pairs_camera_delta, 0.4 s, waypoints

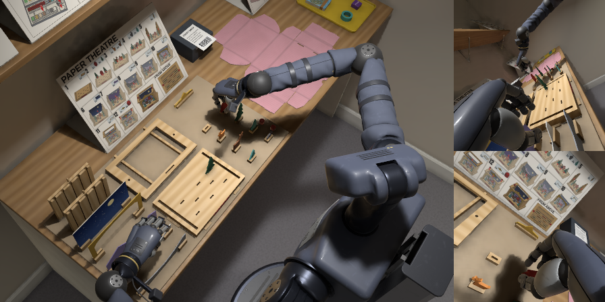R -13 -141 1560, -8 51 86, -79 -56 26, 5, tips 15 32 124, 15 62 126, 6 43 74, -10 40 66, -21 39 60. L -179 232 1305, 18 3 98, -40 92 4, 31, tips 15 -24 124, 21 -70 126, 4 -70 126, -12 -71 122, -27 -72 109. Base. Camera 2194, 7 -52 -85

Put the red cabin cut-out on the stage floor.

R: position x=+11 y=-45 z=+40 rotation rx=-0.5 ry=-0.3 rz=-1.5 grip=+1 thumb thumb_x=+0 thumb_y=+0 thumb_z=+0 index index_x=+0 index_y=+0 index_z=+0 middle middle_x=+0 middle_y=+0 middle_z=-1 ring ring_x=+0 ring_y=+1 ring_z=-1 little little_x=+0 little_y=+1 little_z=-1 | L: position x=+0 y=-1 z=+0 grip=+1 thumb thumb_x=+0 thumb_y=+1 thumb_z=+0 index index_x=+0 index_y=+0 index_z=+0 middle middle_x=+0 middle_y=+0 middle_z=+0 little little_x=+0 little_y=+0 little_z=+0 | base forward=+0 left=+0 turn_left=+0.0
